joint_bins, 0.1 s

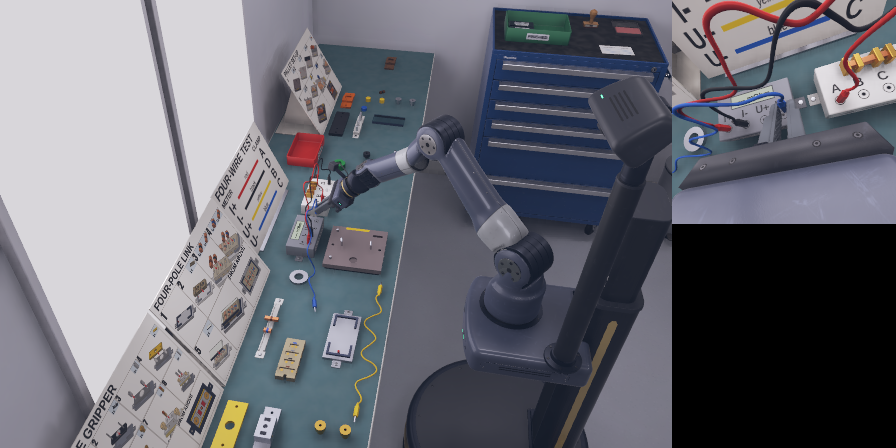R joints 37 59 71 68 27 -93, 648 -320 89, 71 0 -71, 0 -100 0, 11. Torso joints 458. Base. Camera 305 1166 1335, 15 -74 -65, -98 -19 0

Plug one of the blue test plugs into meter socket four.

128 128 128 128 128 128 1 128 128 128 128
